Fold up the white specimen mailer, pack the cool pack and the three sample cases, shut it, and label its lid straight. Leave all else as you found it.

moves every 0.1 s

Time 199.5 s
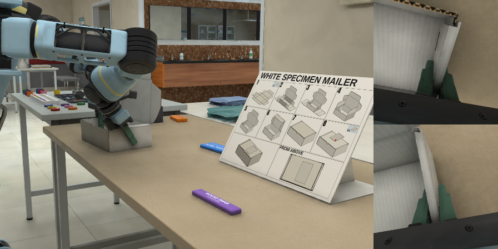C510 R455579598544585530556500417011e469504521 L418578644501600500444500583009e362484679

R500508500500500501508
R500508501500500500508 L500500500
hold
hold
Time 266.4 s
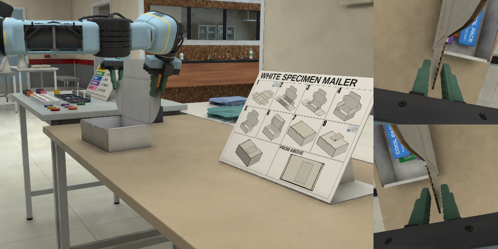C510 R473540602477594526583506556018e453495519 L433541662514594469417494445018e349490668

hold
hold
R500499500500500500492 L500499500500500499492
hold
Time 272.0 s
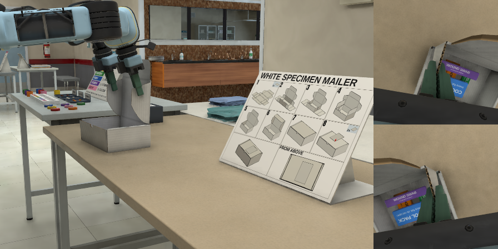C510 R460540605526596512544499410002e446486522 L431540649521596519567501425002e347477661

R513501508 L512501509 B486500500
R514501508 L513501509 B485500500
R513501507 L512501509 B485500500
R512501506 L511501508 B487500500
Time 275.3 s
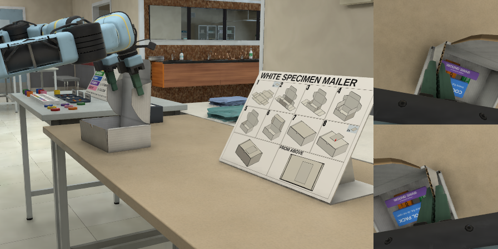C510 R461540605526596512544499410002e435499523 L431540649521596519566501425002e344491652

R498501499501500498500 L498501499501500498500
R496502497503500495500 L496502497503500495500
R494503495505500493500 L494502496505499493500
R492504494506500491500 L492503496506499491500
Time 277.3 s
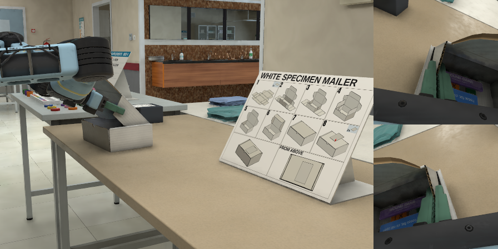C510 R447554596578542547548509413002e443509507 L417554640573542554563490423002e330500664

R498509497505501493500 L496509498505499493500e508507497
R499505498504501494500 L498506499503499494500e508500496
R500503499 L499504499e504499497
Le501497499
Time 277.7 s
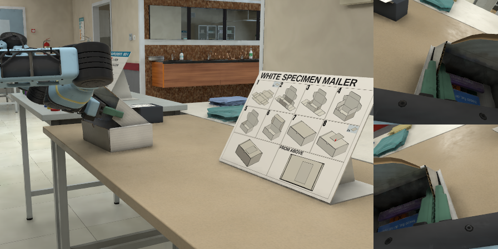C510 R446556595580535548548511413002e443512508 L417556639575535556563490423002e333501662

hold
hold
hold
R501500499500500499515 L500501500500500499500
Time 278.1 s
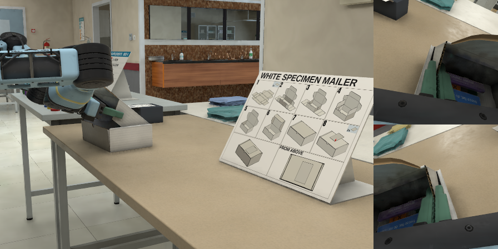C510 R446556595580535549548510413002e443512508 L417556639575535556563490423002e333501662

R501500499500500499511
R500500500
hold
R496499499
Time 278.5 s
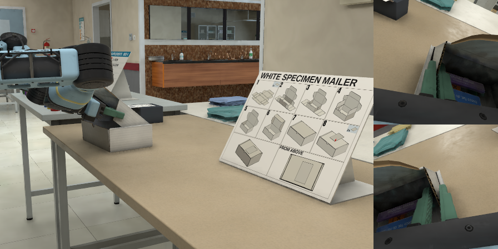C510 R446556595581534548548510413013e443512508 L417556639575535556563490423002e334501662

R490497496
R484495492e499496502
R479492488500500500504e499494502
R479491487501500502500e500495499
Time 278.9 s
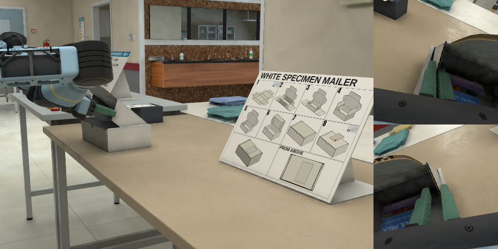C510 R439553591580535549548511413017e443511508 L417556639576535555562489422002e333501662

R485494489502498506500
R494497488503497510500
R500501483504496514500
R503502481504495515500
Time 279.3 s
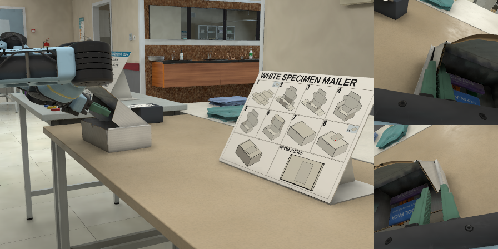C510 R437552584571545554550523416017e445511498 L417556639575535556562489422002e333501662

R505501482504495515504
R505500486505495515500e500498454
R503499491505494516500
R502499494504494516500
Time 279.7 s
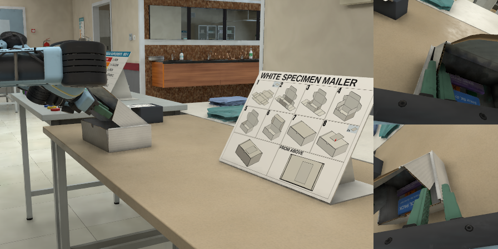C510 R438552579556555562549538422021e445510479 L417556639575535556562489422002e334500662

R502499494504495515500
R502497495505495515500
R502497495505494516500
R501496496505494515500
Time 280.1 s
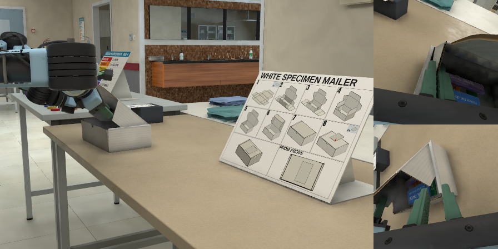C510 R439551577534562571543557430021e442511465 L417556639575535556562489422002e334500662

R500495496504495515500
R500494497504495516500
R501494497505494516500
R501494497505494515505
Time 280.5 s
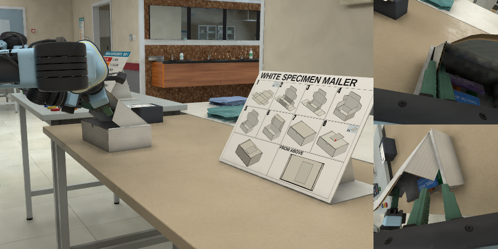C510 R439548575513563577534570437021e440511457 L417556639575535556562489422002e334500662

R499494498504495515500
R498494499504495515500
R498494500505495515500
R498495500505495516500
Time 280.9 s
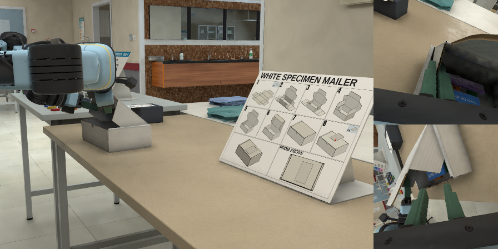C510 R439546575493558581520581444026e438511453 L417556639575535556562489422002e334500662

R498495501505494516500
R498495502505494515500
R498494502504494516503e502509503
R498494502504495516500
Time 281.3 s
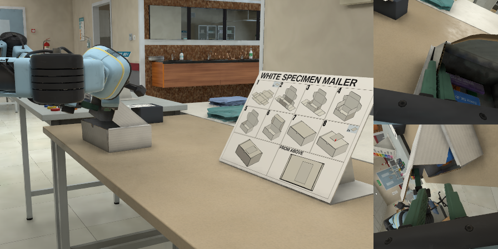C510 R438543576473548583504587451029e439516454 L417556639575535556562489423002e333501662

R499493503505495515497
R500493504505494515500 L500499500
R499495505505494516500
R499494506505495516500
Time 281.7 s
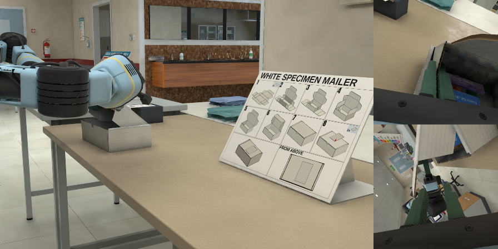C510 R438540577456534583487589457026e440522457 L417556639575535556562489423002e333501662

R500494506505495515500
R500494507505495515500e502522515
R500495507504495515504e500526516
R500495507504495516503e500525517
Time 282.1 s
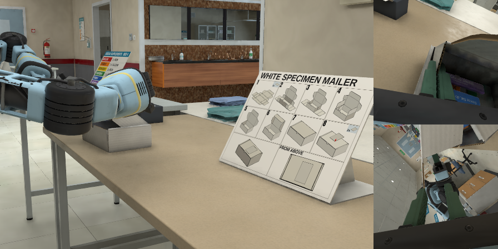C510 R438537580444516581469587461030e440531463 L417556639575535556562489423002e333501662

R501495508505495516500e499525519
R501495509505494515500e499525520
R500494510505494515500e498524522
R500495509504495514500e496522520
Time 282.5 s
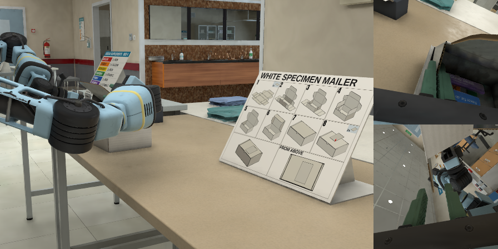C510 R438535584435496576453580464029e440542472 L417556639575535556562489423002e333501662

R500495507503497511500e496516516
R500498505502498507500e497511510
hold
R500499501
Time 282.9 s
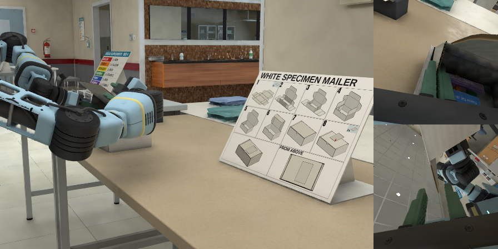C510 R438534586434489574447577464029e439547477 L417556639575535556562489423002e334501662

hold
hold
R497501503500500500503
R494501507500500500494e498507505
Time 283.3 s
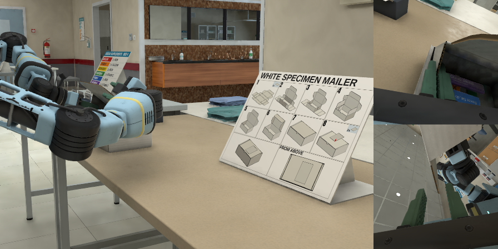C510 R437534587434489574447577464032e439547477 L417556639575535556562489423002e333501662

R490500511e496511509
R487499514500500500493e496512512
R486498516e496512513
R487499515e495511513
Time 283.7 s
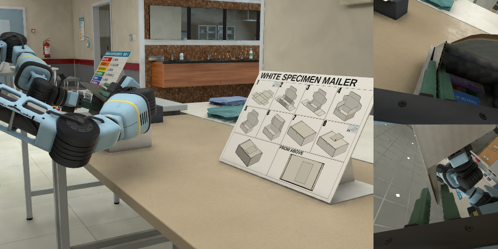C510 R431534593434489574447577464018e437552482 L417556639575535556562489423002e333501662

R489498512e496509511
R492498508e497506508
R496500504
R499499502500500500503
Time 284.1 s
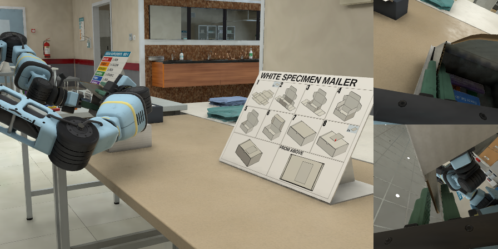C510 R429533596434489574447577464018e435555486 L417556639575535556562489423002e333501662

hold
R500500500500500500481
hold
hold
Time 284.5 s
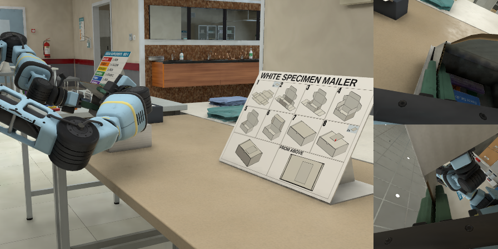C510 R428533596434489574447577464003e435555486 L417556639575535556562489423002e334501662

hold
hold
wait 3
R499501499501500497500
R498502499503500495500e497506502
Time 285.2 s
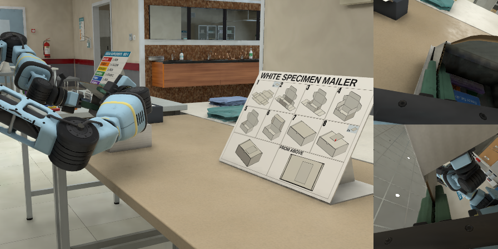C510 R428533596434489574448578465002e435555486 L417556639575535556562489423002e334501662

R498503499505500492500e495510504
R498504499506500490500
R498504499507500489500
R498505498507500489500
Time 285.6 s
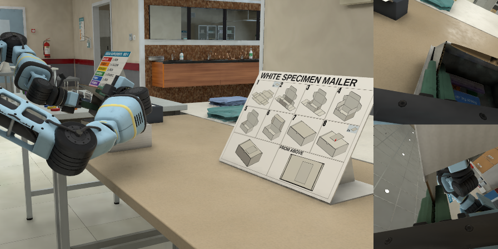C510 R428535596433491573459587472002e434558487 L417556639575535556562489423002e334501662

R498505498507500488500
R498506499507500488500
R499506499507500488500
R499506499507500489500
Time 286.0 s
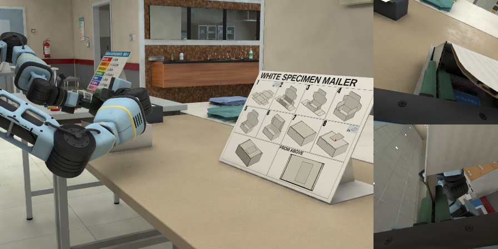C510 R427537595431494572474595482002e433560488 L417556639575534556562489423002e334501662

R499505499507500489500
R498505499507500489500
R499504499506500490500
R499503500504500493500
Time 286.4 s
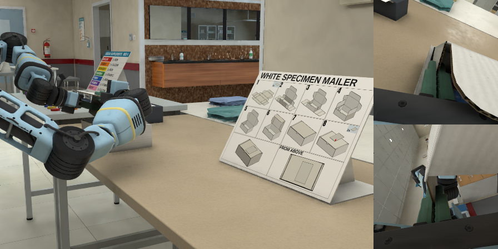C510 R426539595431497572488599492002e432561488 L417556639576534556562489423002e334501662

R499501500502500496500
hold
R500500500
hold
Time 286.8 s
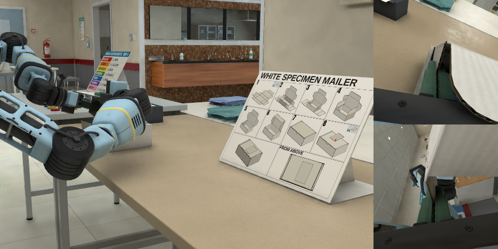C510 R426540595431498572491599494002e432561488 L417556639576534556562489423002e334501662

L500500500500500500514
L500500500499500500511
hold
L500500500
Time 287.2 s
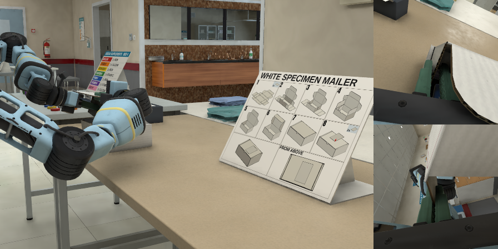C510 R426540595431498572491599494002e432561488 L417556639575534556562489423013e333501662

L499500499
L494498495
L489496491
L484492488
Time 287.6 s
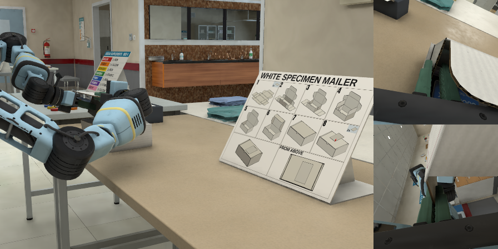C510 R426540595430498572491599494002e432561488 L413555636576535556562489423013e333501663

L482490486501501501503
L482491492501504503500e490489503
L482493500501507506500
L480495512501509509500
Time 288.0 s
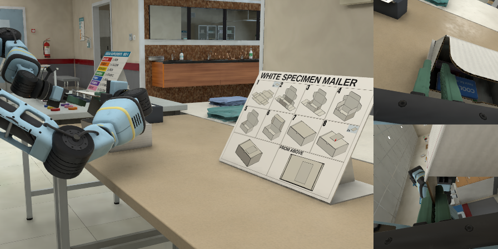C510 R426540595431498572491599494002e432560488 L405551634577539550557494418016e328496664

L478496520502511511505
L481495517502512511500
L488495509501513511504e456498510
R500502500502500497500 L495493503501513511500e466502507
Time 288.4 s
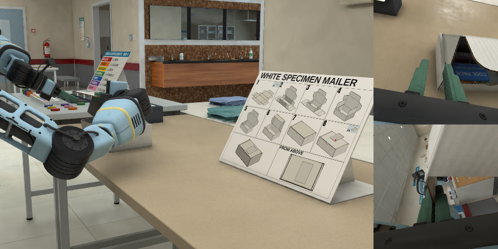C510 R426540595431498572491599494002e432561488 L398549640578551537540504409025e306493671

R500503500504500494500 L498490500502512511504e476499503
R500504500506500491500 L500488498502512510500e483496501
R500505500507500489500 L501487497502512511503e487496500
R501505501508500487500 L502485498502513511500e490494499
